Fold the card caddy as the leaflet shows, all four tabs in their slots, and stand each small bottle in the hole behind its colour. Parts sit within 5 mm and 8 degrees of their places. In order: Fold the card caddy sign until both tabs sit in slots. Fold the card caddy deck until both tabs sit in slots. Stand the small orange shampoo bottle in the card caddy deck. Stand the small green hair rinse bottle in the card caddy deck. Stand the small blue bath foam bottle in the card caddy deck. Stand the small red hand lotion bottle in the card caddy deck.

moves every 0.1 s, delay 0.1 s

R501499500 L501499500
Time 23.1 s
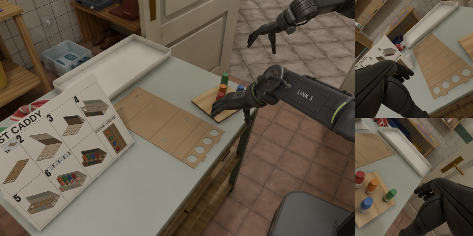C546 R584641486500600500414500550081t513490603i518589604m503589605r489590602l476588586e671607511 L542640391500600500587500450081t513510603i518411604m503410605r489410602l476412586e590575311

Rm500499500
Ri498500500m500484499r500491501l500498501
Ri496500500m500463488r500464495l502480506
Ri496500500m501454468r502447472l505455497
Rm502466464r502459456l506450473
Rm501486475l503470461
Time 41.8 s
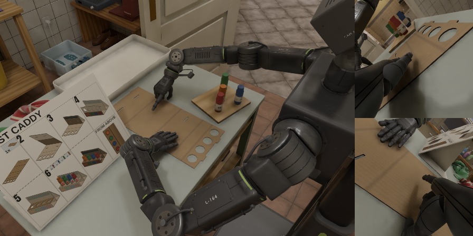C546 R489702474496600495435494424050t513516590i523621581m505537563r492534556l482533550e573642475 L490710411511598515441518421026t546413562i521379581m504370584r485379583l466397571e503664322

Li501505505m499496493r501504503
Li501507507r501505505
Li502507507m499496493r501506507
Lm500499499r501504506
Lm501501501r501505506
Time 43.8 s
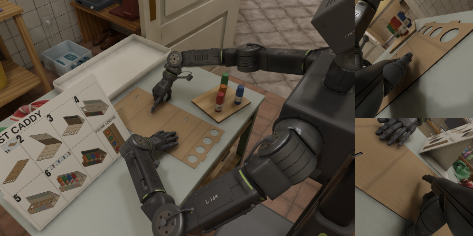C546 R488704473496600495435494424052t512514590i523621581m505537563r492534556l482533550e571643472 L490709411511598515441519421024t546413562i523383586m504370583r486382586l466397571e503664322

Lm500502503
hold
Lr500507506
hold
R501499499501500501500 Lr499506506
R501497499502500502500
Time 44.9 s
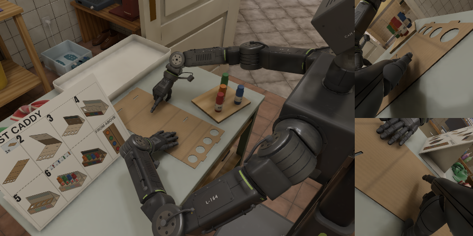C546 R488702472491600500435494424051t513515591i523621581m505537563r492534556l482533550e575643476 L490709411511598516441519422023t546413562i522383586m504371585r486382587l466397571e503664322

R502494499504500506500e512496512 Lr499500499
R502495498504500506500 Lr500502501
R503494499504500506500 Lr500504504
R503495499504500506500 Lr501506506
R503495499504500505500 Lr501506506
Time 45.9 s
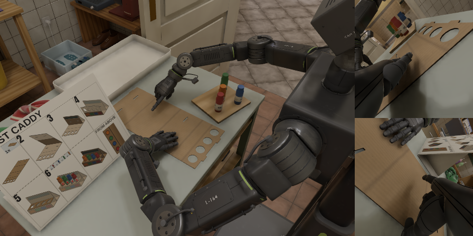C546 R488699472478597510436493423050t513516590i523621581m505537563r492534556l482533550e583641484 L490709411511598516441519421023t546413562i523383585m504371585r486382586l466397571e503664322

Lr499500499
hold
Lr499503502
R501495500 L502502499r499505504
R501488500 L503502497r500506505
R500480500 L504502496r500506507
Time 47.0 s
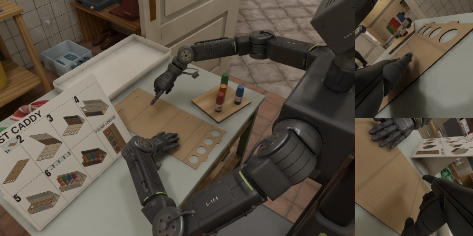C546 R488690472478597511433493426050t513516590i523621581m505537563r492534556l482533550e584636486 L492709409511598516442519421023t546413562i521382585m504371585r485382586l466397571e503664320

R497490492495520499500 L510503493r504501500
R497489491494521499500 L510503492r503500499
R497489491494521499500 L511502492r500500499
R497488491494522498500 L511502492r498503502
R496488491494522498500e494481499 L512502492m500501501r495505505
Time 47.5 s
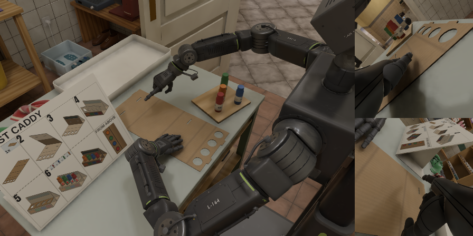C546 R486686469482598509416490447050t513516590i522621581m505537563r492534556l482533550e585631488 L495710407511598515442519421024t546413562i521382585m504371585r489380584l466397571e504664316

R496488491494522498500 L511502492r495507507
R496488491495523499500 L511502492m501501502r495507507
R497489491495523498500 L511503492r498508507
R497489491494523498500 L512503492m500501500r503509508
R497488492494523499500 L512504491m500500499r509509508
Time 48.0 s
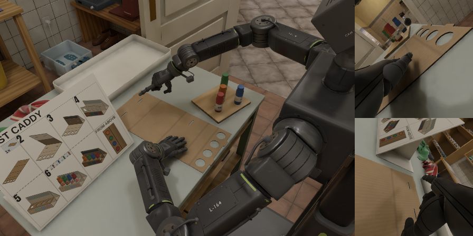C546 R485682465487599506404489476050t513516590i522621581m505537563r492534556l482533550e583624488 L499709404511598516442519421023t546413562i520383585m504371586r480382586l466397571e506663312

R496488492494523499500 L512504491m499495494r512509508
R496488493495523499500e491494494 L511504492r512509507
R496490492495522498500 L511504492r512509507
R495493491497521497500 L511504492m500498497
R494495491498520496500 L510503492m501500500r505508506
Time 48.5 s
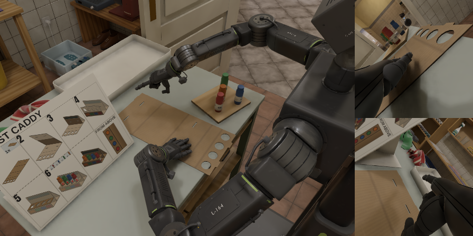C546 R483678462491600502401491508050t513516590i522621581m505537563r492534556l482533550e580622486 L503709401511598516442520421025t546413562i524383586m503368582r489383587l466397571e507662309

R494496491499519496500 L510502493m500501501r500507505
R494497492499519496500 L510502493r495506504
R495497492499518497500 L509502493r493506505
R496497492499516497500 L509502493r493506505
R497497493499515497500 L508502494r495505505
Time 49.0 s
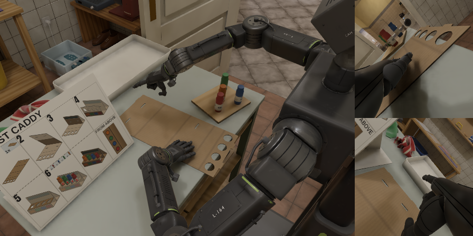C546 R481676459497600501406497535050t513516590i522621581m505537563r492534556l482533550e573621480 L506709399511598516442519421023t546413562i521383586m503371586r485383586l466397571e508661306

R498498494500511497500 Lr501505505
R499498496500507498500 L504503497r508505506
Lr512505505
R501499500 Lr512506505
Lr512504503
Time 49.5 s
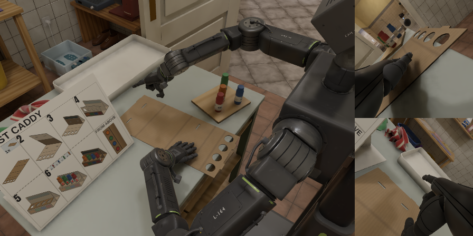C546 R479676457500600500412500548050t513516590i522621581m505537563r492534556l482533550e569621476 L507709398511598516442519421023t546413562i522383586m503371586r483382587l466397571e508660304

Lr511503502
Lr507503501
Rt510505503m500500504r500500501 Lr500502501
Rt529520502m499509526r500498512l500499504 L502502499m500498497r493502501
Rt540537492m498545542r497520539l497506525 Lr489504503
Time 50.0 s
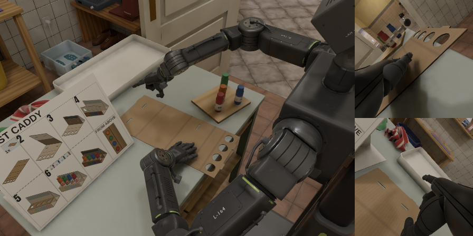C546 R479676457500600500412500548049t516517592i522621581m505537564r492534556l482533550e569621476 L508709398511598515442519421023t546413562i522383585m504371586r492382585l466397571e508660304

Rt532549478m499582523r494563539l489535536 Lm501495493r489505504
Rt508551469m500580493r494587508l482564518 Lr489506505
Rt492537475l487558498 Lr492506506
Rm500511491r500524487l493530489 Lm500499499r497505506
Rt494506496i499493506m500497503l499509493 Lm500501501r504505506
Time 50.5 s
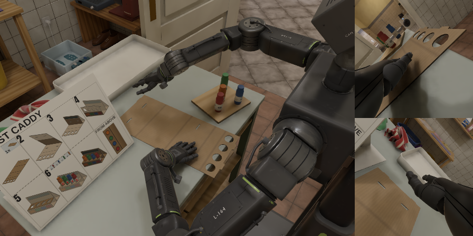C546 R480676457500600500412500548030t556580565i522621581m504625590r485614589l466590582e569621476 L508709397511598515441519421025t546413562i521383586m504368582r480383586l466397571e508660304

Rt500499502i498474513m500481511r501490507l501500500 Lm500502502r509506505
Rt504496504i497457509m500463510r502473510l505488506 Lm500503503r512499499
Rt504495504i498461500m500455501r503459505l507471506 Lr511496494
Rt504496503i499475494m500467493r502462496l506466498 Lr511496494
Rt502497502r501479494l504477495 Lr503496494
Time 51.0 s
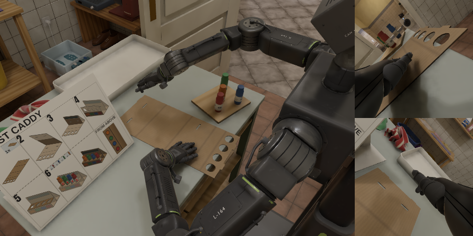C546 R479676457500600500412500548000t552583565i519578593m504587600r488588596l469582583e569621476 L508709398511598515441519421024t546413562i522383585m504371585r491380584l466397571e508660304

Ri500496498 Lr495502502
Rr500497498l501496498 Lr493504505
R500500501 Lr494504505
R497503504500501501500
R493506507 Lr496504504
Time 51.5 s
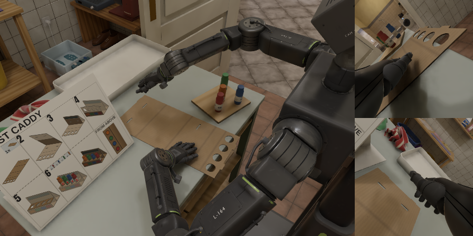C546 R479676457500600500412500548000t554580567i519568588m504571593r489566589l474558577e569621476 L508709397511598515441519421024t546413562i522382585m504371585r488381584l466397571e508660304

R490510511501502502500e493504493 Lr495506506
R487512513501502502500 Lr494508507e497499501
R486514514502502503500 Lr494509508
R485515515501502503500 Lr495510508
R484516516502502503500 Lr497510507
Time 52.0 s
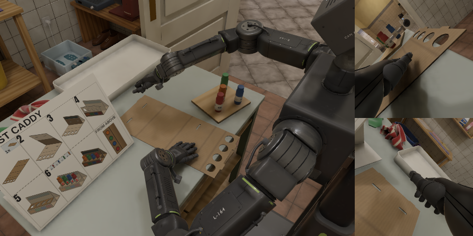C546 R475680461498600501413498550000t554580567i519568588m504571593r489566589l474558577e567622474 L508709397511598515441519422023t546413562i521383586m504371585r485382586l466397571e508660304

R483516516502502503500 Lr498507506
R482517516502502503500 Lr500507505
R482518515502503504500 Lr501507505
R483520514 Lr501507505
R485522513502502503500 Lr501507506
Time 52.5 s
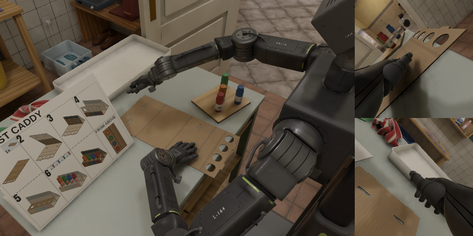C546 R468686467495600503415494552000t554580567i519568588m504571593r489566589l474558577e563628468 L508709398511598516441519422023t546413562i521383586m504371585r486383586l466397571e508660304

R488524510501501502500 Lr501506506
R492526507 Lr501505506
R495525505 Lr500505505
R498525503 Lr499506506
R499523502
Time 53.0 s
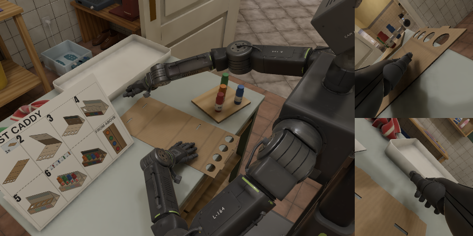C546 R462696471493600504416492554000t554580567i519568588m504571593r489566589l474558577e559635459 L508709397511598516441519421023t546413562i522383586m504371585r487382586l466397571e508660304

R500520501 Lr498505504
R501514500 Lr497500500
Lr497498497
Lr497497495
Lr498496494
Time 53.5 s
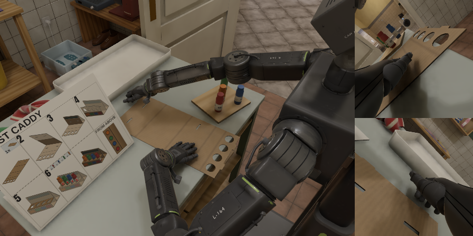C546 R462703471493600504416492554000t554580567i519568588m504571593r489566589l474558577e557640452 L508709397511598515441519421024t546413562i522382585m504371585r485380585l466397571e508660304

Lr499495494
hold
R504500499 L503501499
R506499497e505504509 L506501497
R509499495 L509502494
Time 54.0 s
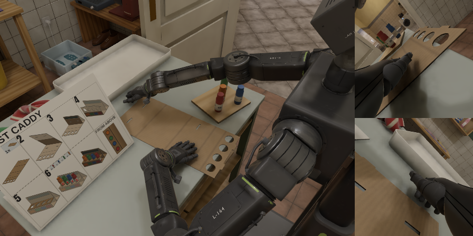C546 R462704471493600505416491554000t554580567i519568588m504571593r489566589l474558577e557640452 L508709397511598515441519421024t546413562i522382585m504371585r483376579l466397571e508660304

R512499492 L512502492m500500501
R514498492 L513502490
R516499491 L514501490
R517498491 L515502489m499500500
R518499490 L516502489m499497495
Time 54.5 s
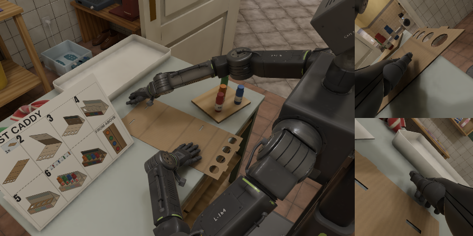C546 R466704469492600505416491554000t554580567i519568588m504571593r489566589l474558577e561640460 L511710395511598515442519421024t546413562i521382584m504370585r483376579l466397571e509658301

R518499490 L516502489m499496493
R519499489 L517501489
R519500489 L516501488m500498496
R519500489 L516501488m501500499
R518500488 L516501488m501500500
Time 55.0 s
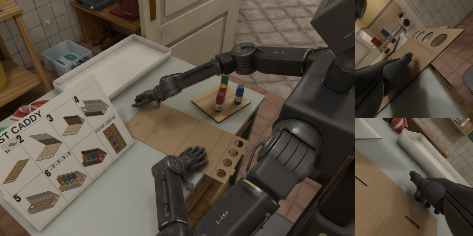C546 R472704465492600505416491554000t554580567i519568588m504571593r489566589l474558577e566640468 L517710390511598515442519421025t546413562i521381584m503368582r483375579l466397571e510656296

R518499489 L517501488
R517499489 L517501489
R516499489 L517501490m500499499
R515499489 L516500491
R515499490 L514500491
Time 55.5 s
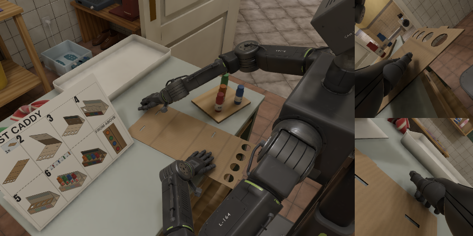C546 R479704460492600505416491554000t554580567i519568588m504571593r489566589l474558577e570641472 L523710386511598515441518421025t546413562i521381584m504369584r483375579l466397571e512652292

R514499491 L513501491m500501501
R513500492 L512501491
R510500494 L510501492m500502502
hold
hold
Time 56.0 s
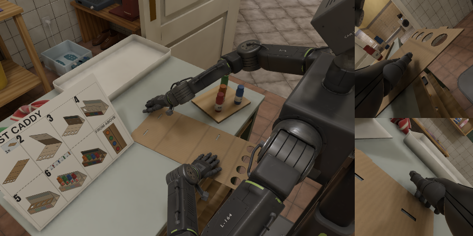C546 R484704456492600505416491554000t554580567i519568588m504571593r489566589l474558577e573642475 L528709383511598515441518421024t546413562i521382584m504370585r483375579l466397571e512649289

Lm500502502
hold
Lm500502502
Rt506496499l499495503
Rt508496492l501495503 Lm500502502
Rt512495491l502495503
Rt527482490l502503503 Lm500502503
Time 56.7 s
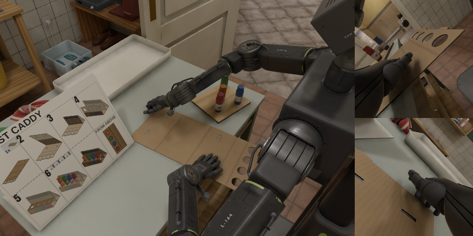C546 R484704456493600505416491554000t559578565i519568588m504571593r489566589l473554580e573642475 L528709382511598515441518421023t546413562i521382585m504371586r483375579l466397571e513649289

Rt530475490l499511502
Rt526471489l498511502
Rt516474489l498511501 Lm500502502
Rt511476489l498511500
Rt508477490l498512499
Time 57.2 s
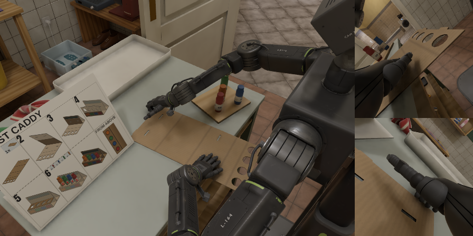C546 R484704456493600505416491554011t595546549i519568588m504571593r489566589l473565583e573642475 L528709382511598515441519421023t546413562i521382585m504371586r483375579l466397571e513649289

Rt505479490l498511498 Lm500501501
Rt503479489l499508499
Rt501481490l499506500 Lm500501500
Rl499504500
Rl499504500 Lm500501501
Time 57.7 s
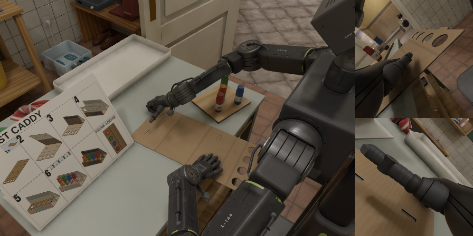C546 R484704456493600505416491554044t604513533i519568588m504571593r489566589l471581582e573642475 L528709382511598515441519421023t546413562i521382585m504371585r483375579l466397571e513649289

Rl499504499
R500500500l500504499 Lm500501502
R498500501l500504499 Lm500502503
R496499502l500504499 Lm500503504
R494499503l499503499 Lm500502503
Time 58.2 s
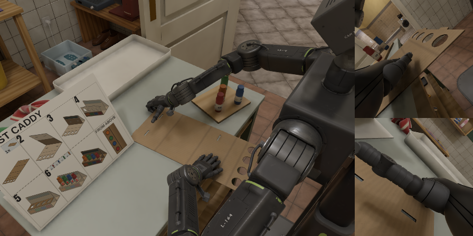C546 R484704456493600505416491554051t603506529i519568588m504571593r489566589l470588581e573642475 L528709382511598515441519421023t546413562i521382585m504371586r483375579l466397571e513649289

R493498504l499503499
R493498503l499503499 Lm500502502
R494498502l500503499 Lm500498497
R496498498500500500500l500503499 L501502499499500502500m500495494
R497498495499500499500l499503498 L501502499500500502500
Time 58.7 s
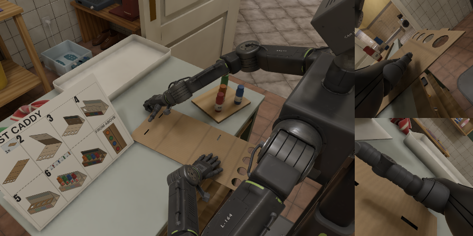C546 R481703457493600504416492554051t603506529i519568588m504571593r489566589l469593579e571642473 L528709382511598515441519421023t546413562i521383585m504372587r483376579l466397571e513649289

R497498492499499498500l499504498 L501502499500500503500m500495493
R496498491499499498500l499503498 L501501499501500503500m500498497
R495498490499499498500l500503497 L501501500501500504500m500501501
R495499489498499498500l500503498 L501501500502500504500m500502502
R495499489498499498500 L500501501502501504500
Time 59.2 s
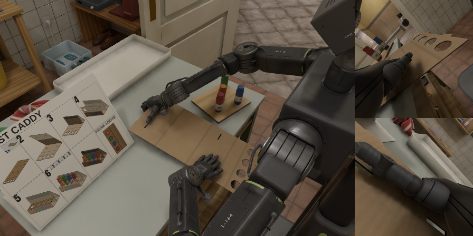C546 R479703454495600503415494553051t603506529i519568588m504571593r489566589l468599576e569642470 L528710382508598516441518421025t546413562i522383586m504368583r483375579l466397571e513648288

R495499490498499497500 L500502501502501504500m500497495
R495498490 L500502501502501504500m500495493
R496498492499499498500 L501502500502500504500
R496498492499499499500 L501501500501500504500m500498497
R498498494499499499500 L501501500501500504500m500503503
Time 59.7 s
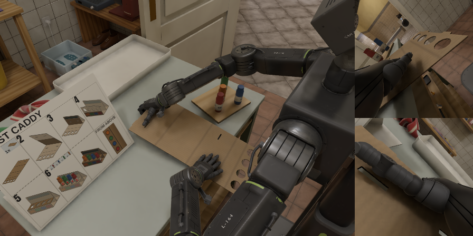C546 R477703450499600501415498552051t603506529i519568588m504571593r489566589l468601575e566641467 L528710383504598520440519422026t546413562i522382585m504366579r483375579l466397571e513648287

R499499496 Lm500504506
L501501500m500504505
R500499499
hold
Lm500502502
